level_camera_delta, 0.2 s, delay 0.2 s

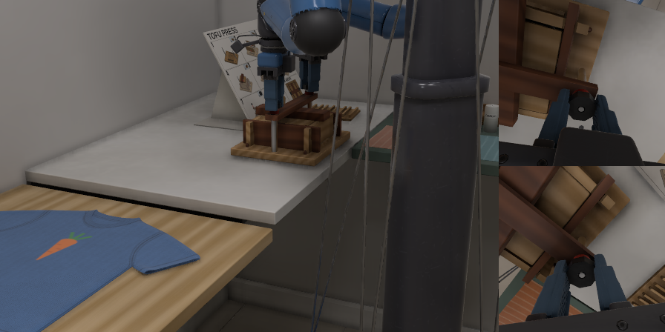R 152 367 1761, 0 100 0, -42 0 91, 31. L 53 367 1561, 0 100 0, -38 0 -93, 31. Base. Camera 506, 0 32 95, 100 1 0

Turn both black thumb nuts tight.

R500500500500503500514 L500500500500503500514 B500500500
